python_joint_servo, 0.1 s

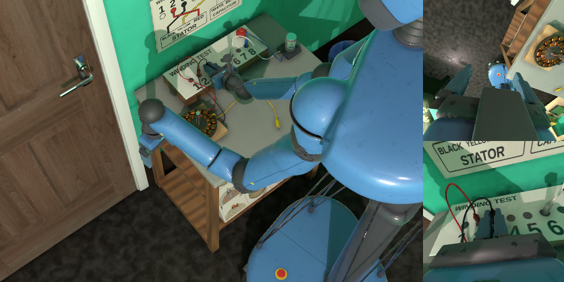R joints -17 22 38 -100 -28 -67, 692 -132 76, 91 -19 -37, -21 -98 0, 11. L joints 10 18 95 0 -113 -10, 528 296 203, 0 0 -100, 0 -100 0, 94. Torso joints 776. Base. Camera -153 822 1675, 34 -39 -86, -76 -65 -1
right.servo_j([-0.301, 0.389, 0.663, -1.744, -0.480, -1.168])
right.gripper.move(0.011)
left.servo_j([0.177, 0.317, 1.651, 0.000, -1.969, -0.177])
left.gripper.move(0.094)
torso.move(0.776)
base.move(0.000, 0.000, 0.000)

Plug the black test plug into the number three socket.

right.servo_j([-0.299, 0.439, 0.538, -1.866, -0.491, -1.027])
right.gripper.move(0.000)
left.servo_j([0.176, 0.323, 1.640, -0.001, -1.966, -0.176])
